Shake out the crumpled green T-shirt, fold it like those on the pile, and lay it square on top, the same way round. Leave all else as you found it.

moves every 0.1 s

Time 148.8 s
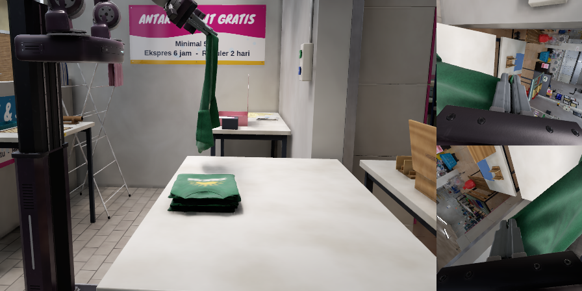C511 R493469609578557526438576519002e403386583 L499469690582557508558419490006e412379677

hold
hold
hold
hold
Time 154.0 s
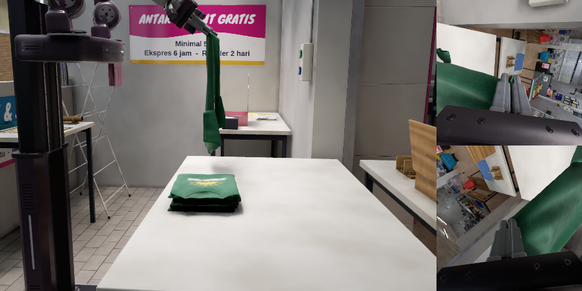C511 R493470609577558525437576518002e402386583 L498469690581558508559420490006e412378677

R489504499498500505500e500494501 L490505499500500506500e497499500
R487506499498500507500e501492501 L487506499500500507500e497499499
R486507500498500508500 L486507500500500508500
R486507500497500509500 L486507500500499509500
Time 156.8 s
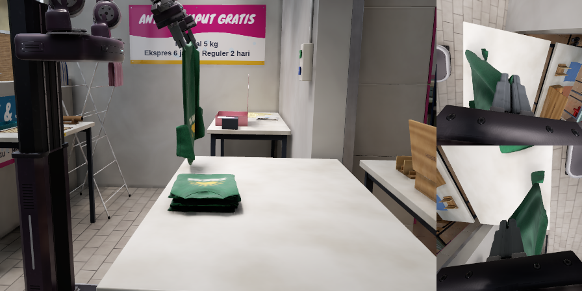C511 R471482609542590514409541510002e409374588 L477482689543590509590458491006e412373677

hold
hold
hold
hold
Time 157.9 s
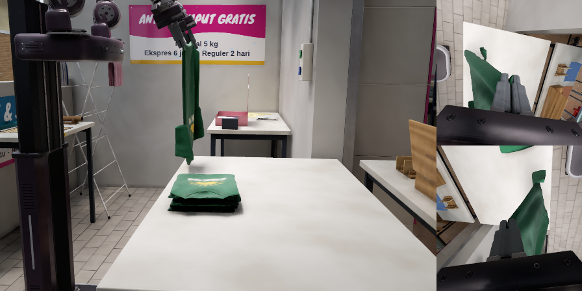C511 R471482609542590514409541510002e409374588 L477482689543590509590458491006e412373677

hold
hold
hold
hold
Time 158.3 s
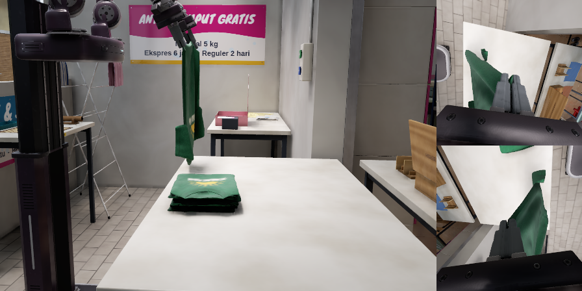C511 R471482609542590514409541510002e409374588 L477482689543590509590458491006e412373677

hold
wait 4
L498498498501500500500
L498498499504500500500
Re501500500 L499498501508500500500e483513494
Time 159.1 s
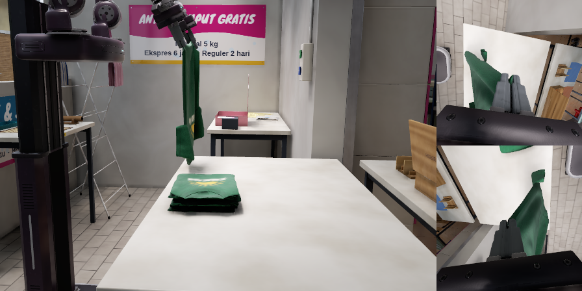C511 R472482609541590514409540510002e409374588 L477482689543590511590458490006e410374676

L498498501510500499500
L498497501511500499500e487512494
Re499501499 L498497501511500499500e494507495
L500498501510499499500e500502496
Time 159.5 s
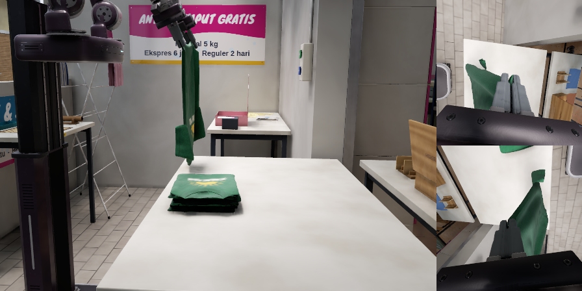C511 R471482609542590514409541510002e409374587 L476481690544586525590459483006e404380674

L501498501510499499500
L500498500510500499500
L499497500510500499500e504501496
L498497500510500499500
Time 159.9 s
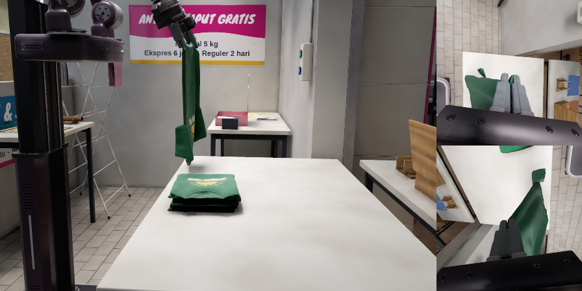C511 R471482609541590514409540510002e409374588 L477480690545582536589460478006e404381672

L499497500510500499500e508500496
Re499501499 L499497500510500499500
L499497500510500499500e512499493
L499498500509500500500
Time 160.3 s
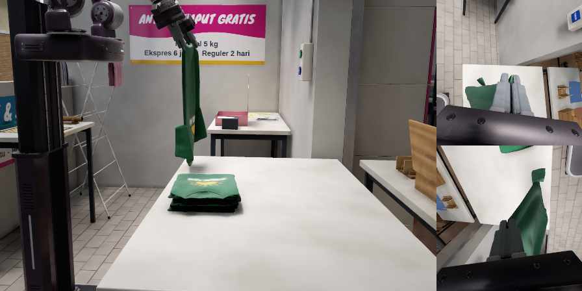C511 R471482609542590514409541510002e410374588 L476479691546574548589463472006e408381670

L500498500506500500500
L499499500503500500500
hold
hold
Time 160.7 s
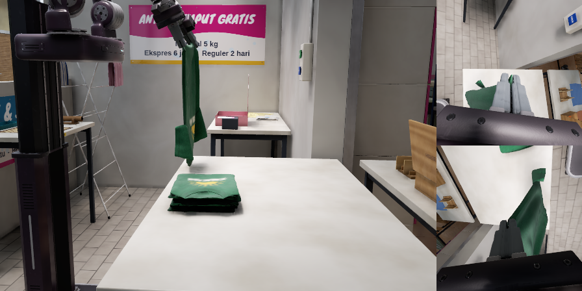C511 R471482609541590514409540510002e410374588 L477479691546572551589465471006e410381669

hold
L499500500
L500500500
hold
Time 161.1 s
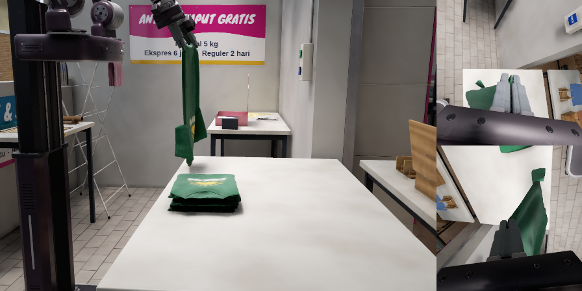C511 R471482609541590514409540510002e410374588 L477479691546573551589465471006e410381669

hold
hold
hold
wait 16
R501503500500500501500e499507499 L502503500e501506500
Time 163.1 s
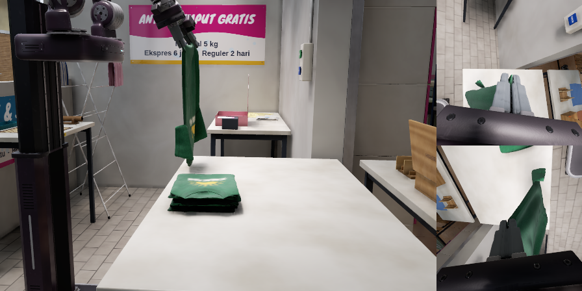C511 R471482609541590514409540510002e410374588 L477479691546573551589465471006e410381669

R504507500499500503500 L505508501e507508499
R508512499498500504500 L508513502e515509498
R512515499498501504500 L512515502e521509497
R513518499498501504500 L514517501e523511497
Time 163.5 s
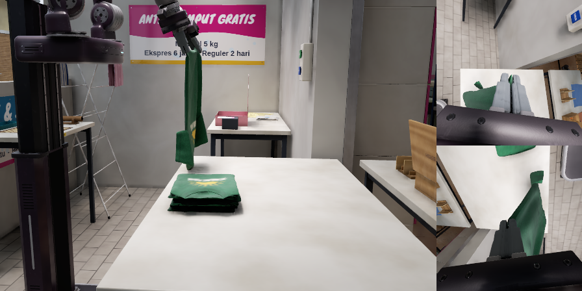C511 R475488609536592512407535509002e415378589 L481486692546573551589465471006e416385668

R514516499498500503500 L514515500
R514514498499500502500 L513514500
R513513498499500502500 L513513500
R514513498499500502500 L514513499
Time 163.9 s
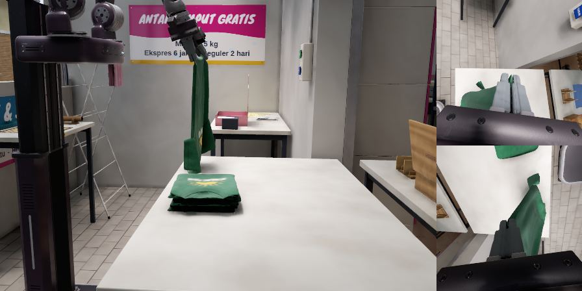C511 R481494608533594510406532509002e424383591 L487491692545573551589465471006e424390667

R515513499499500502500 L515512499
R516513499499500502500 L516512498
R516512498499500502500 L517512498
R517512498499500502500 L517513498
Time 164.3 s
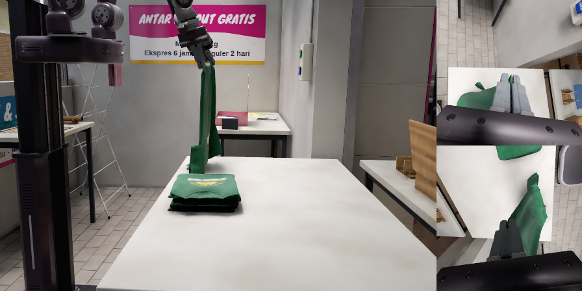C511 R488500608529595509405529508002e432388592 L494497691545573552589465471006e432395666

R516512498499500502500 L516512498
R516512498499500502500 L516512498
R516512498499500502500 L516512498
R516512499499500502500 L516512498
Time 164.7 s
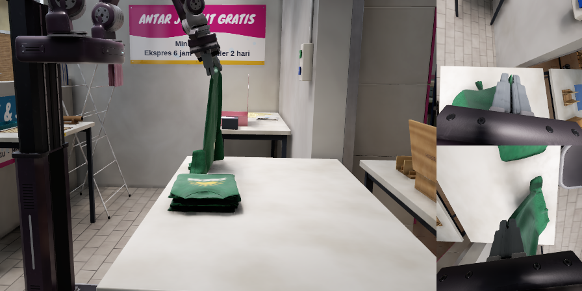C511 R496505607526596507403525508002e440395593 L502503691545573552589465471006e439401666

R516512499499500502500 L516511498
R516513499499500502500 L516512498
R515513498 L516512498
R515513498 L516512498
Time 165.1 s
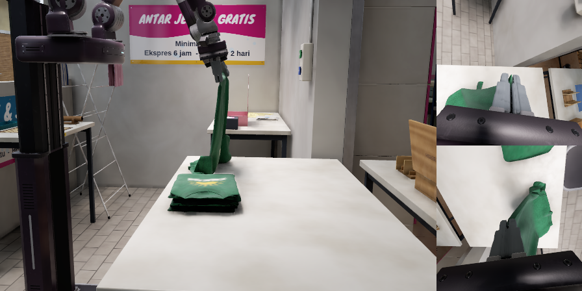C511 R504512607523597506403522507002e446402593 L510509690545573552589465471006e445407665

R516513498500500500500 L516513498
R516513499 L515513498
R516513499499500500500 L515513498
R516513499 L516512498
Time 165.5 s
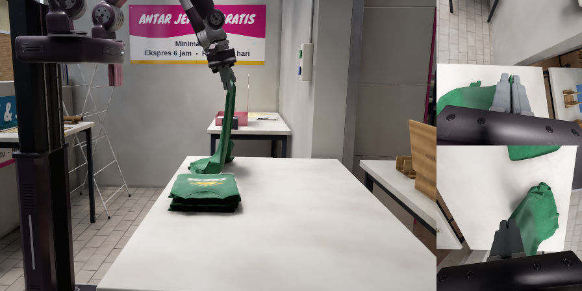C511 R511517606522597505403521507002e452410594 L516515690545573552589465471006e451414665

R516513498 L516512499
R515513498500500500500 L516512499
R515513498 L515513498
R515513498500500500500 L515513498
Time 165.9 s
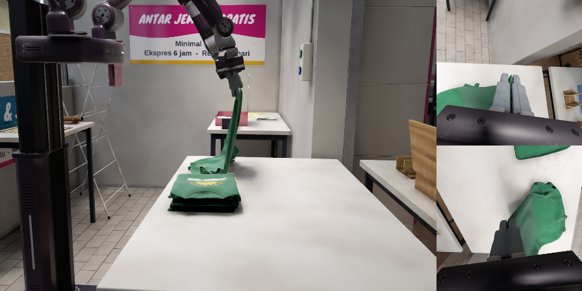C511 R519524606521598505402521507002e456419594 L524522689545573552589465471006e456422664

R515513498 L516513498
R515513499500500500500 L516512498
R515513499 L516512498
R516513498499500500500 L516513499
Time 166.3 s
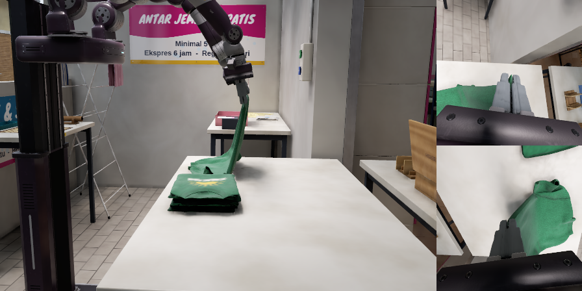C511 R526530605521598504402520507002e460429593 L532528688545573552589465471006e461430664

R515513498 L515512499
R512511499 L512510498
R508507499500501500500 L508506498
R503502499 L503502499
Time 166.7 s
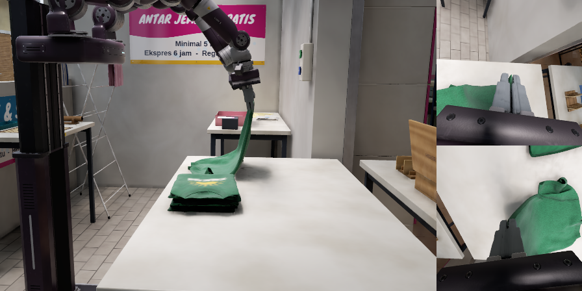C511 R531535605520598503402520508002e462439593 L537532688546573551589465471006e464437664

R500500500
R498499500
hold
hold
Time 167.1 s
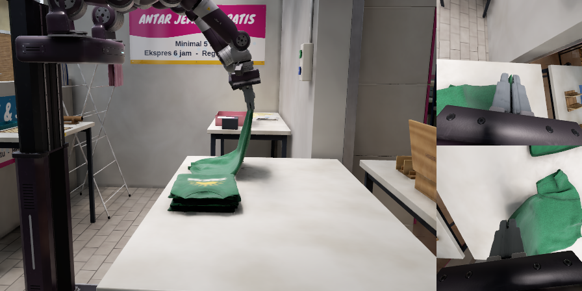C511 R531535605520598503402520508002e462439593 L537532688546573551589465471006e464437664

hold
hold
L499499500
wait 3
R494495500 L494495500500499500500
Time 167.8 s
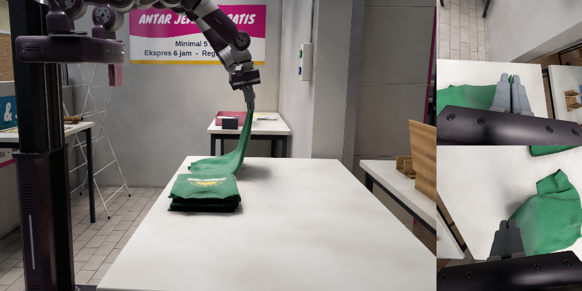C511 R531535605520598503402520508002e462440593 L537532688546573551589465471006e464437664

R489490500 L488490500500498500500
R483484501 L482485501501497500500
R478481501501499500500 L477481502501496500500
R476479501 L475479502500495501500
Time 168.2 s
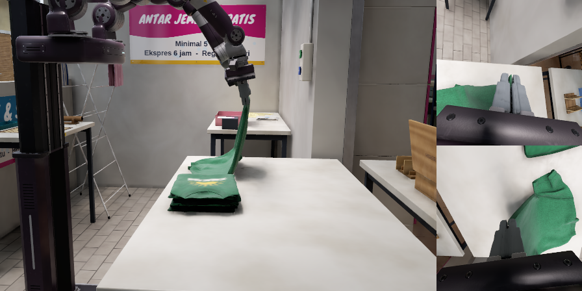C511 R525530605521598504402521507002e460429593 L531527689544572553590465474006e461430663

R476479500501500500500 L475479502500494501500
R477480500500500500500 L476481502500494501500
R478480501500500500500 L476481502500495501500
R477480501500500500500 L476480501500495501500
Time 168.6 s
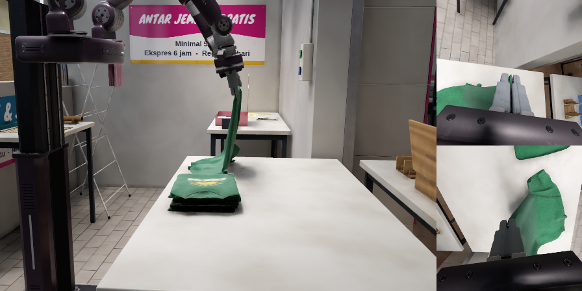C511 R516521606522597505403522507002e455416594 L521518689540573556592465481006e456420663

R477480501 L475480501500494501500
R477479501501500500500 L475480502500494501500
R476480501 L475480502500495501500
R476480501500499500500 L475480502500495501500
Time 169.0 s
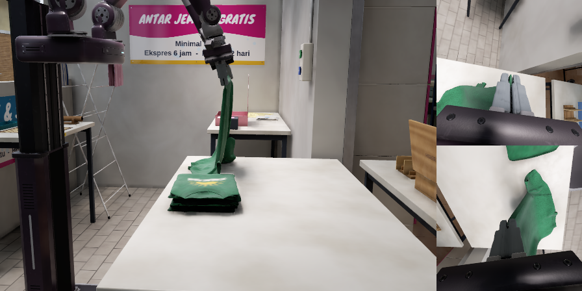C511 R507513606523597506403523508002e448405593 L512510690535573559593466487006e450411663

R476480501500499500500 L474481502500494501500
R477481501501500499500 L474482502500494501500
R477482501 L475482502500495501500
R476481501501500499500 L475481502500495501500
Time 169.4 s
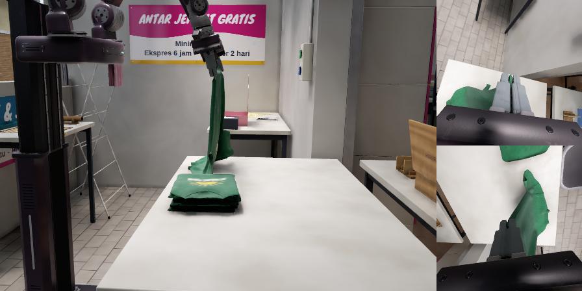C511 R497505607525597507403524507002e440396593 L502503691531573561594466494006e444403663

R476481501501500499500 L474481502500495501500
R476482501502500499500 L473482502500495501500
R475482501 L474482502500495501500
R475482501501499499500 L474482502500495501500
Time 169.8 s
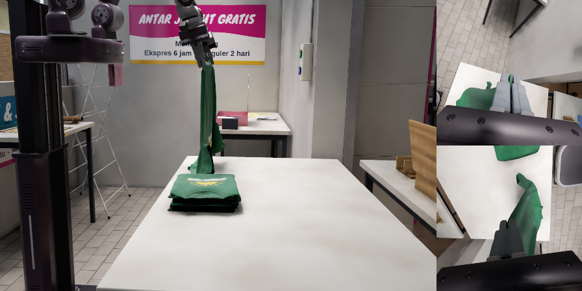C511 R487498608527596509404526508002e431387592 L491495692526574562594467500006e436396663

R476482501501499499500 L474482502500495501500
R476483501501500499500 L474483501500495501500
R475483502501500499500 L474483501500495501500
R475482502502500499500 L474483502501495501500
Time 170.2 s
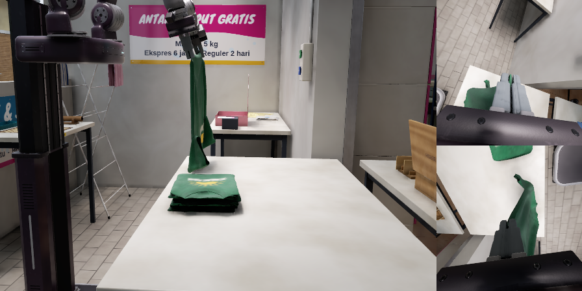C511 R477491608529595510404528508002e420381590 L481488692522574564594467506006e428389664

R476482501502500499500 L474483502500495501500
R476483501501500499500 L474482502500495501500
R476483501501500499500 L474483501500496501500
R480486501 L478486501500496501500
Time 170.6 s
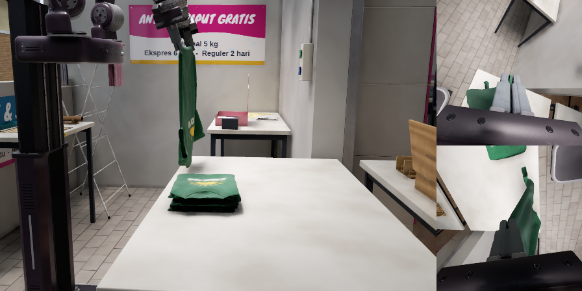C511 R469485609531594512405530509002e408375588 L472482693518574565594468510006e418384666

R485489501 L484489501
R493494501500499500500 L492494501500498501500
hold
R500500500
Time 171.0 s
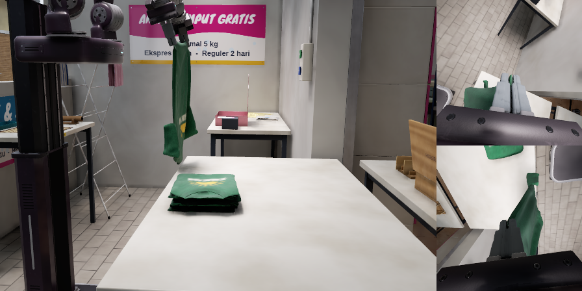C511 R463481609531594513405531508002e404374586 L466478693516574565594469513006e415382666

hold
hold
hold
R498498500
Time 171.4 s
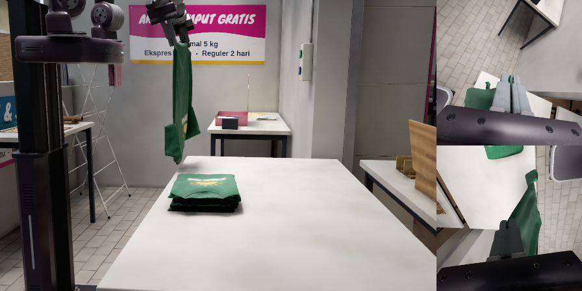C511 R464481609531594513405530508002e404374586 L467478693515574565594469514006e415382666

hold
hold
hold
hold
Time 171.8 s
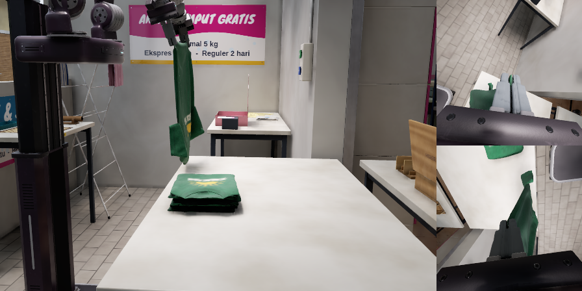C511 R464481609531594513405531508002e404374586 L467478693515574565594469514006e415382666

hold
hold
hold
hold
